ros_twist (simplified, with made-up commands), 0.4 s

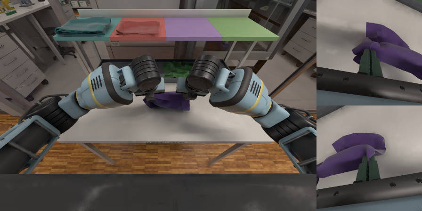R 527 -126 978, 47 -1 -88, -12 -99 -5, 2. L 528 33 976, 46 0 -89, 10 -99 5, 2. Base. Head 0 52. Camera 169 0 1348, 62 0 -78, 0 -100 0

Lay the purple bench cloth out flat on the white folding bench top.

right_twist: {linear: {x: -0.069, y: 0.001, z: -0.050}, angular: {x: 0.08, y: 0.01, z: -0.12}}
right_gripper: {position: 0.000}
left_twist: {linear: {x: -0.070, y: -0.001, z: -0.049}, angular: {x: 0.02, y: 0.00, z: -0.03}}
left_gripper: {position: 0.000}
cmd_vel: {linear: {x: 0.000, y: 0.000}, angular: {z: 0.000}}
head: {pan: 0.00, tilt: 0.00}
